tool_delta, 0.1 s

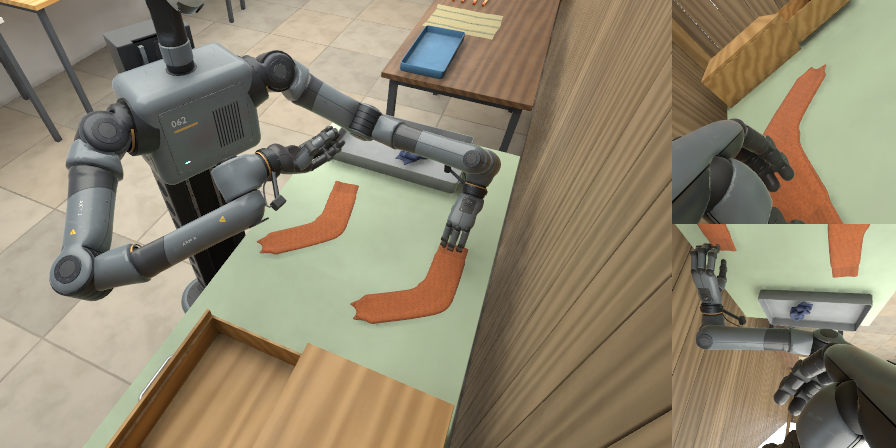R -3 548 724, 81 -46 35, 18 78 61, 38, tips 17 20 124, 26 74 125, 6 75 124, -15 74 121. L 322 920 768, -3 100 -4, 44 5 90, 38, tips 17 -19 123, 26 -74 125, 6 -73 124, -15 -74 121. Base. Camera 988, 0 75 66, 100 0 0

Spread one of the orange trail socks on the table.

R532464496531532563499t500500500i500499500r500500500 L500500500500500500501t499499500i500500499m500500500r500500500 B500500500
